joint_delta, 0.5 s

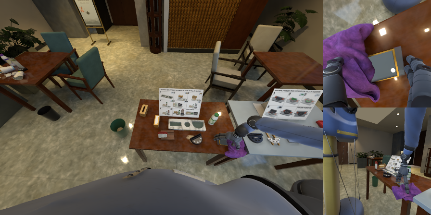R joints 49 72 -93 103 -50 -20 50, 493 -545 778, 0 0 -100, 43 90 0, 152, tips 0 -101 172, 15 90 178, -15 90 177. Torso joints 935. Base. Camera 126 -3 1742, 60 5 -80, 8 -100 0

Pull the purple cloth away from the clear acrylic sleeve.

R489506501493537527478495t500533511i500498501m500497502 T499 B500500500
